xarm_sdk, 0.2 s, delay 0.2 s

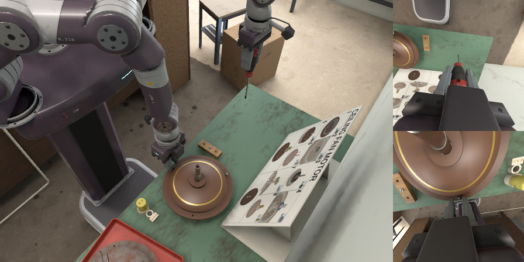R 315 42 65, -1 0 -100, 1 -100 0, 19. L 361 370 271, 0 0 -100, 5 100 0, 33. Base. Camera 679 -282 865, -38 47 -80, 78 63 0
right.set_servo_cartesian([314.7, 41.6, 64.7, 179.9, 0.4, 0.6])
right.set_gripper_position(176)
left.set_servo_cartesian([361.0, 370.0, 270.7, -179.8, 0.1, 176.9])
left.set_gripper_position(300)
base.move(0.0, 0.0, 0.0)

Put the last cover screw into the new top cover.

right.set_servo_cartesian([317.9, 62.2, 83.6, 179.9, 0.4, 7.5])
right.set_gripper_position(212)
left.set_servo_cartesian([361.0, 370.2, 270.9, -179.8, 0.1, 176.9])
left.set_gripper_position(212)
base.move(0.0, 0.1, 0.0)
